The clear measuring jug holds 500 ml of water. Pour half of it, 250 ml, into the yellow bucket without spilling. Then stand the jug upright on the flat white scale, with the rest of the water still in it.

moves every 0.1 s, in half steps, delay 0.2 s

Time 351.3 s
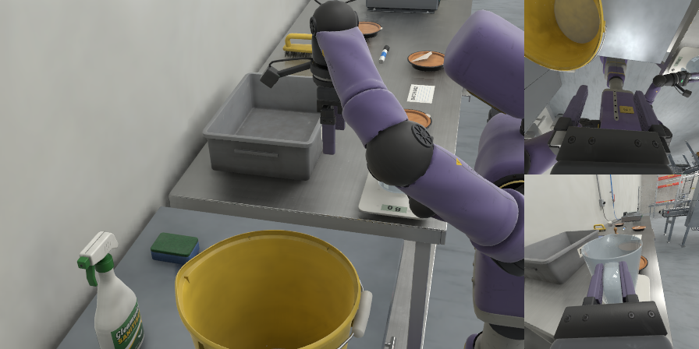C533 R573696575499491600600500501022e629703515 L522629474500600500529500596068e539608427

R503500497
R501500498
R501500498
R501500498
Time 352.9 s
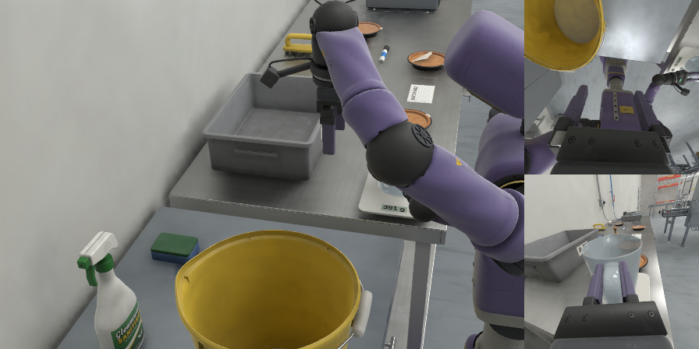C533 R573698575499491600600500501022e629703515 L522629474500600500529500596068e539608427

hold
hold
hold
hold
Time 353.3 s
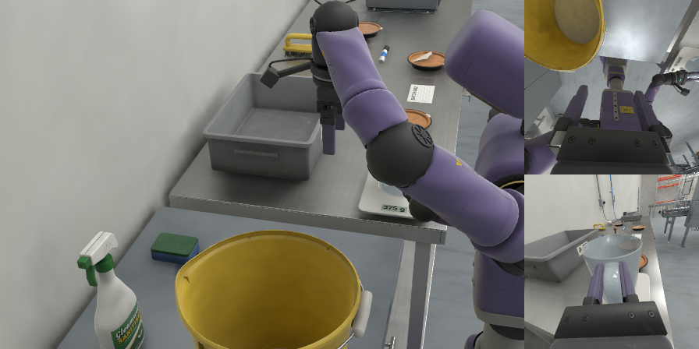C533 R573698575499491600600500501022e629703515 L522629474500600500529500596068e539608427

hold
hold
hold
hold
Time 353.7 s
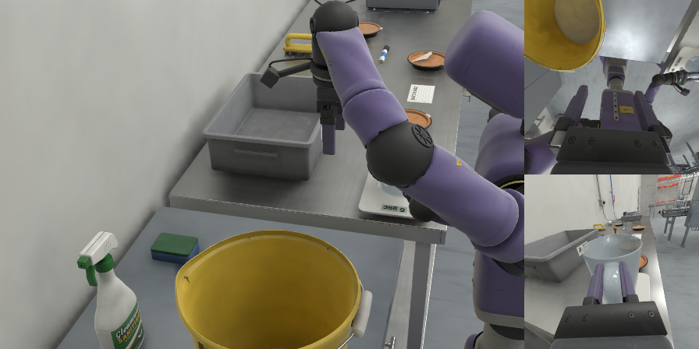C533 R573698575499491600600500501022e629703515 L522629474500600500529500596068e539608427

hold
hold
hold
hold
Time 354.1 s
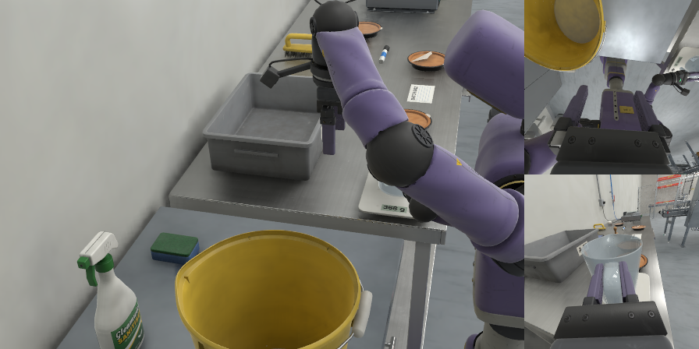C533 R573698575499491600600500501022e629703515 L522629474500600500529500596068e539608427

hold
hold
hold
R501498498500500500540
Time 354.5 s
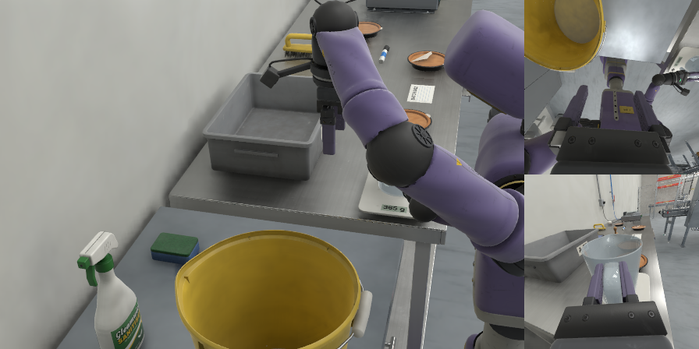C533 R573698575499491600600500501022e629703515 L522629474500600500529500596068e539608427

R501498498500500500540
R501498498500500500540
R502498499500500500528
hold
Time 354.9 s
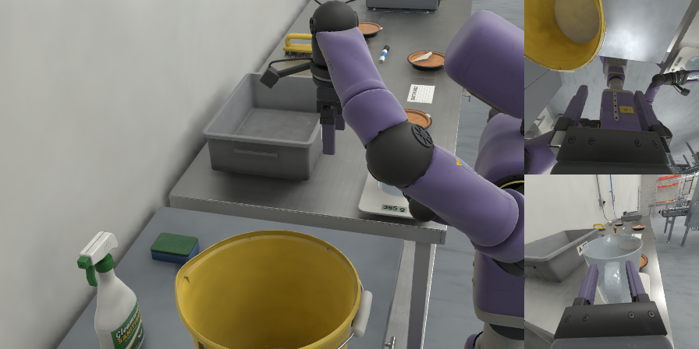C533 R573698575499491600600500501048e629703515 L522629474500600500529500596068e539608427

hold
hold
R502500493
R502500487
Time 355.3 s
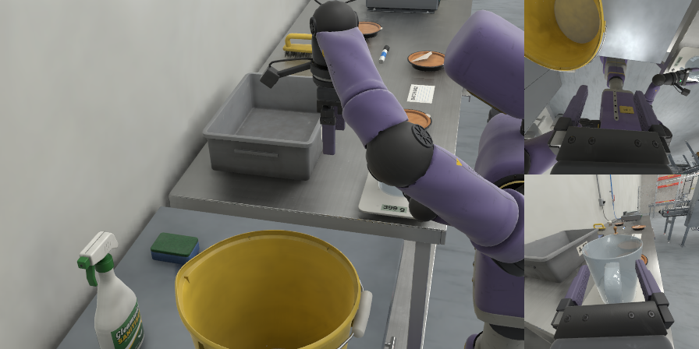C533 R573698575499491600600500501068e629703515 L522629474500600500529500596068e539608427

R502498479
R502496472
R501496466
R499494461
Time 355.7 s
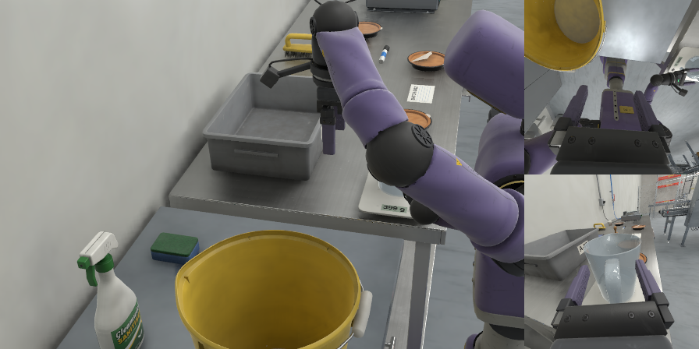C533 R573698571499491600600500501068e629703512 L522629474500600500529500596068e539608427

R497490461
R497488461
R494486464
R493486469
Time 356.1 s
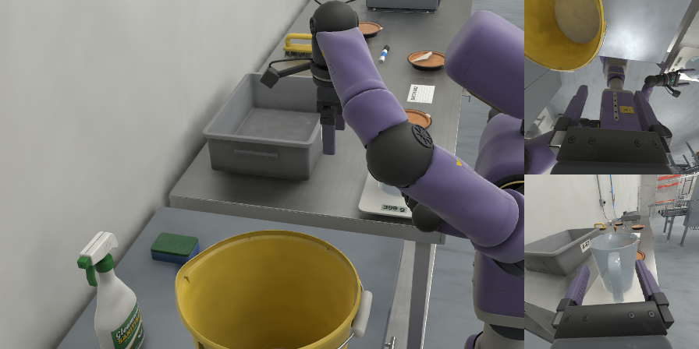C533 R572697563499491600600500501068e629704507 L522629474500600500529500596068e539608427

R491482476
R488480479
R484478482
R483476484
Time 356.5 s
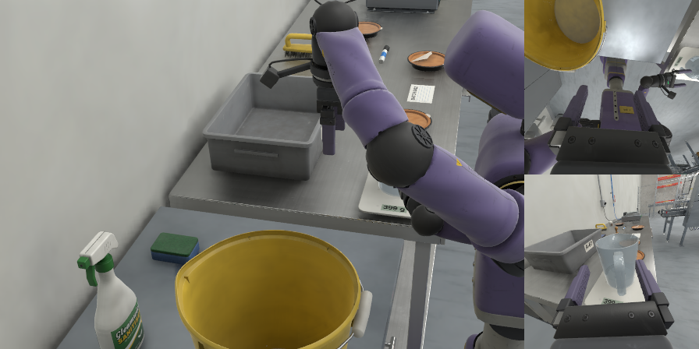C533 R570693557499491600600500501068e627704504 L522629474500600500529500596068e539608427

R483476486
R483478486
R482482489
R483482492
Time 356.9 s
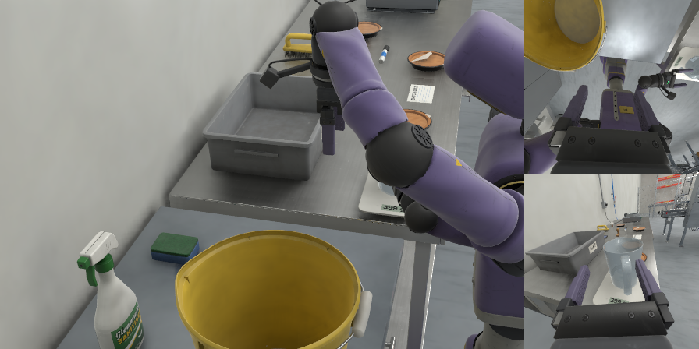C533 R565688553499491600600500501068e621705501 L522629474500600500529500596068e539608427

R488486495e481504507
R494492495e488504516
hold
R502498499
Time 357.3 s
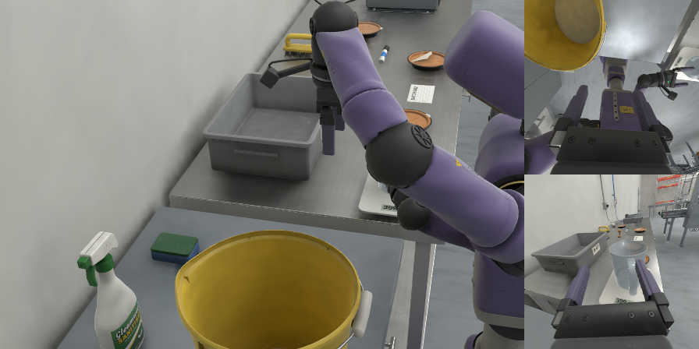C533 R562685552499491600600500501068e617706502 L522629473500600500529500596068e539608427

hold
hold
hold
hold
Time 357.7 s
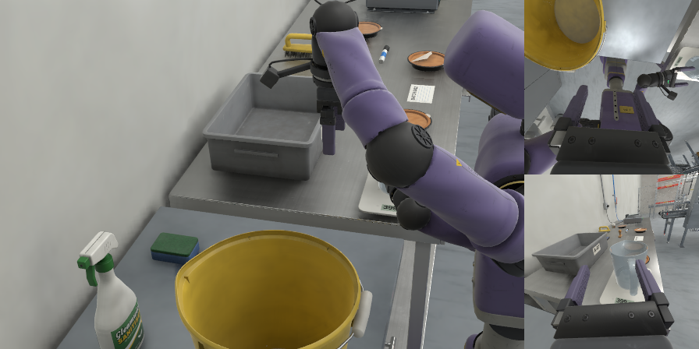C533 R562685552499491600600500501068e617706503 L522629474500600500529500596068e539608427

R501500498
hold
hold
hold
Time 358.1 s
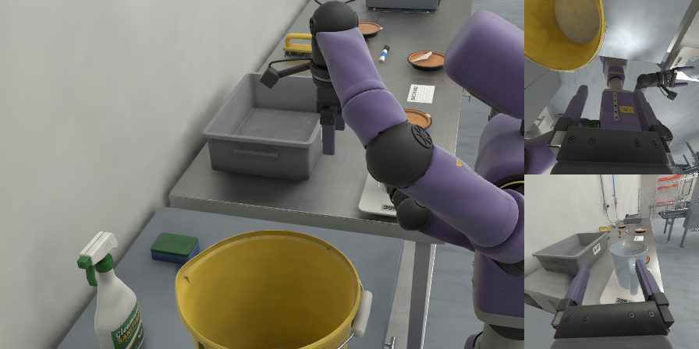C533 R562685552499491600600500501068e617706502 L522629474500600500529500596068e539608427

hold
hold
hold
hold
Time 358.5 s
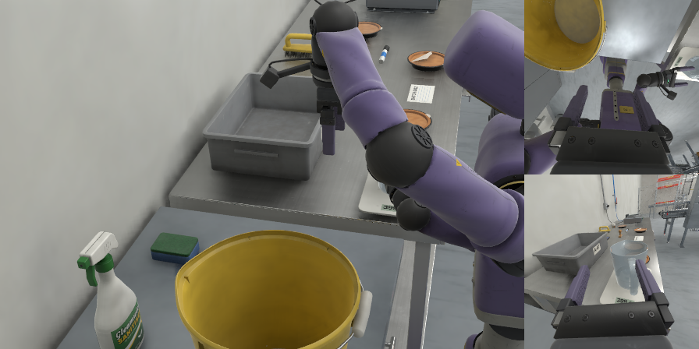C533 R562685552499491600600500501068e617706502 L522629474500600500529500596068e539608427

hold
hold
hold
hold
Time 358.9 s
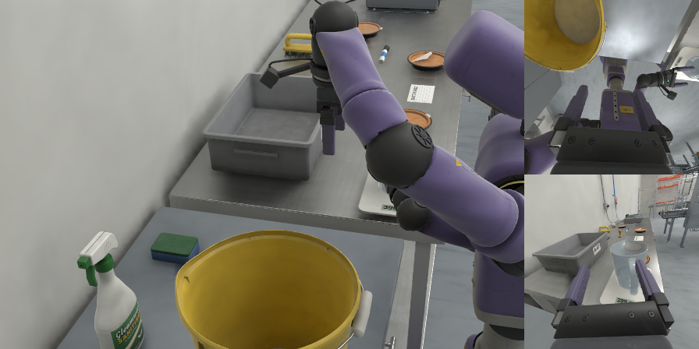C533 R562685552499491600600500501068e617706502 L522629474500600500529500596068e539608427

hold
hold
hold
hold
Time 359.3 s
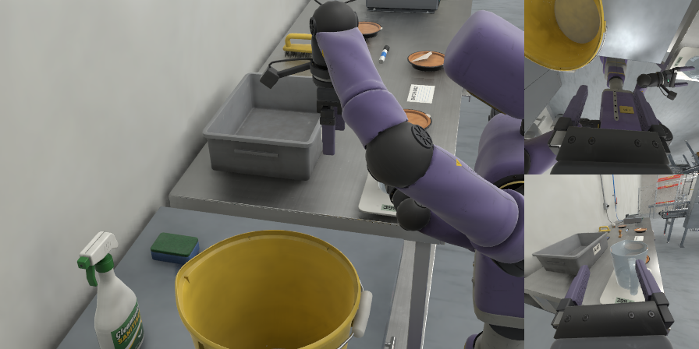C533 R562685552499491600600500501068e617706502 L522629474500600500529500596068e539608427

hold
hold
hold
hold
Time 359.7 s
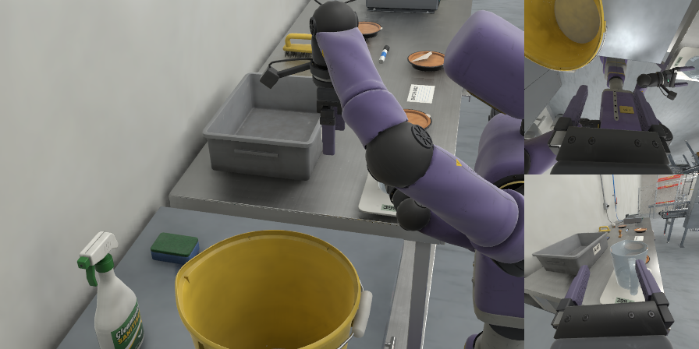C533 R562685552499491600600500501068e617706502 L522629474500600500529500596068e539608427

done
